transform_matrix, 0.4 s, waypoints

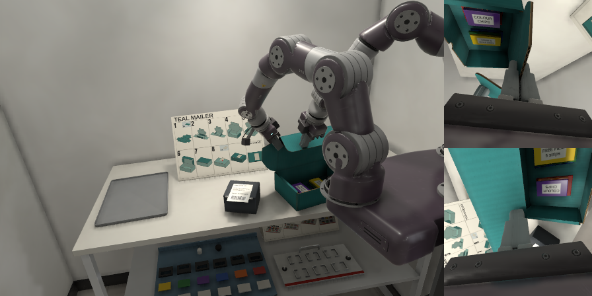R 442 57 218, 45 0 -89, -89 -3 -45, 0. L 503 133 204, 15 -56 -81, 99 3 16, 6. Base. Camera -389 625 659, 87 -26 -41, -32 -94 -9
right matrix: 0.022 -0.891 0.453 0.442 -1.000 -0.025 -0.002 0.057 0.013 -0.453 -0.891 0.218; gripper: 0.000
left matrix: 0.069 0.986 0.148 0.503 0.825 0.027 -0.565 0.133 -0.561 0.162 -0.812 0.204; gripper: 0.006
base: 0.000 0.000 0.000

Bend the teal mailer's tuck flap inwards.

right matrix: 0.022 -0.911 0.413 0.442 -1.000 -0.023 0.003 0.031 0.007 -0.412 -0.911 0.263
left matrix: 0.036 0.994 0.099 0.525 0.821 0.027 -0.571 0.133 -0.570 0.101 -0.815 0.207; gripper: 0.030
